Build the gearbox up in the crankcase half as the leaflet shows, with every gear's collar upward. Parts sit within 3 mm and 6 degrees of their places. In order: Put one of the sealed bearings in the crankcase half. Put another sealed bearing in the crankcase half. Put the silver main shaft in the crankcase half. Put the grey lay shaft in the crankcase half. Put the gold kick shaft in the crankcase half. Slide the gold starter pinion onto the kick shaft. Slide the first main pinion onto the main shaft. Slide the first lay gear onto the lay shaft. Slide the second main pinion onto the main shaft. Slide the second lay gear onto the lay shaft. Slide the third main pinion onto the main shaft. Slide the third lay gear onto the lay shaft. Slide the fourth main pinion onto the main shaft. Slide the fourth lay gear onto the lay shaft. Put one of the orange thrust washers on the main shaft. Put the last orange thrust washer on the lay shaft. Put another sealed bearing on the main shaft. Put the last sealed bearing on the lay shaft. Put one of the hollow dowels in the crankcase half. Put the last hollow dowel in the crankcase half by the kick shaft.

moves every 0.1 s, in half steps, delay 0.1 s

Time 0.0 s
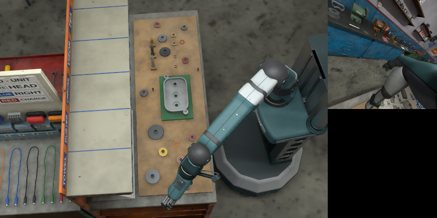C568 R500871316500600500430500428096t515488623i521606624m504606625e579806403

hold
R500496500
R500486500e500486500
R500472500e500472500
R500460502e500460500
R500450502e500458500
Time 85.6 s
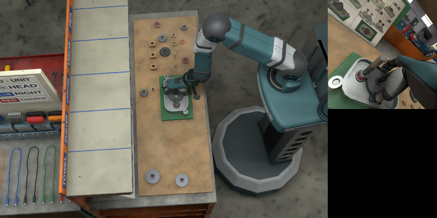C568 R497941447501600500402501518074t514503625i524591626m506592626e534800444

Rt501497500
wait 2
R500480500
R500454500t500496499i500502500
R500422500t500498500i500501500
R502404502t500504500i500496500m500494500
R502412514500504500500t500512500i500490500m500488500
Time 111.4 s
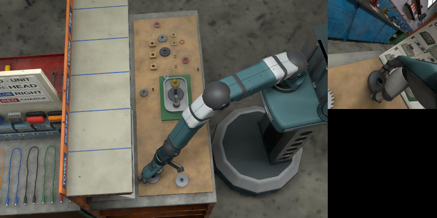C568 R471949351500600500413500451059t515508624i523582625m506582625e534821391

hold
hold
hold
hold
R502486506
R504476514500502500500
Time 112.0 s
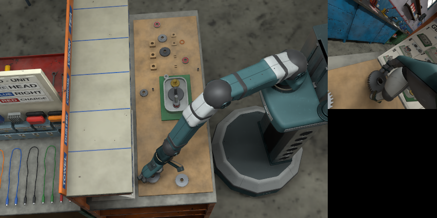C568 R471947351500600500413500451059t515508624i523582625m506582625e535819391

R509470532500504500500
R513472554500508500500
R520468576500510500500
R524464591500514498500
R525460599500516498500t500512500i500494500
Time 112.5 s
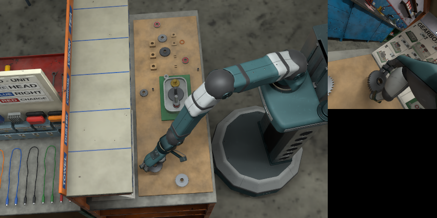C568 R474939363500600500410500456059t515508624i523582625m506582625e536810396

R525460603500516500500
R525460605502516500500
R527460605502518498500
R525460603500520498500
R525460603500520500500
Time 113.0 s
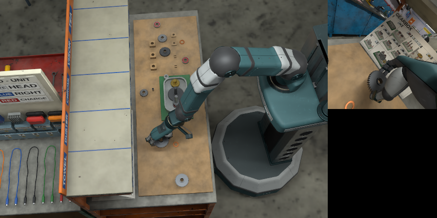C568 R481929389500600500404500471059t515508625i524582625m506582625e539796409

R525460605502520500500
R527460605502520498500
R525462605502522498500
R525464607500524500500
R525470609500526500500
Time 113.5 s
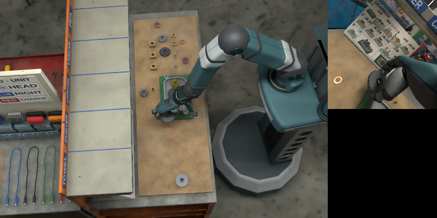C568 R488919414500600500401500489059t515508625i524582625m506582625e546785423

R527478611500526498500
R527488609502526498500
R525496603502524500500
R520504588502520500500
R516512568502516500500
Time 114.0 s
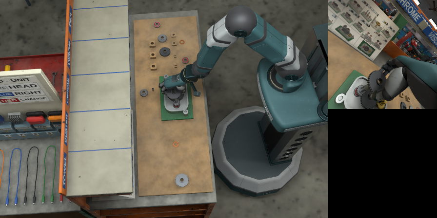C568 R495916440500600500401500512059t515508625i524582625m506582625e551779436

R509522542500510500500
R505524522
R502516510
R500506504500500500500
hold
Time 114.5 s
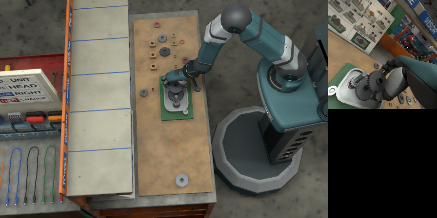C568 R497920447500600500402500518059t515508625i524582625m506582625e549782441

hold
hold
R500498500500500500500
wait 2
R500502500
R498506500
R498510500
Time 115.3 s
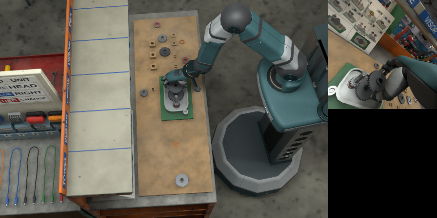C568 R497921447500600500402500518059t515508625i524582625m506582625e548783442

R500510500
R502510500
R502510500
R500506500
hold
